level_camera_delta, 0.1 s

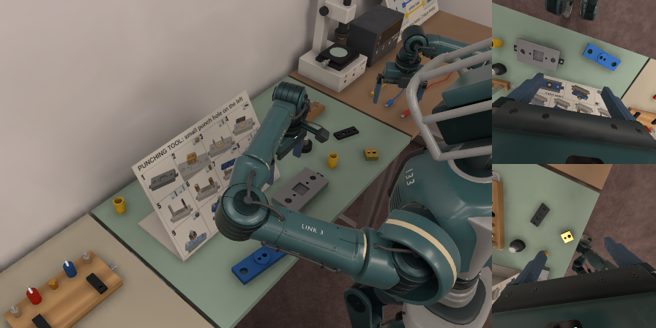R 465 859 1125, 0 100 0, 99 0 -15, 110. L 100 810 796, 0 100 0, -62 0 -79, 110. Base. Camera 1066, 1 71 70, 100 -1 0

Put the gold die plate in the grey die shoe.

R500500500500500500500 L500500500 B527530480
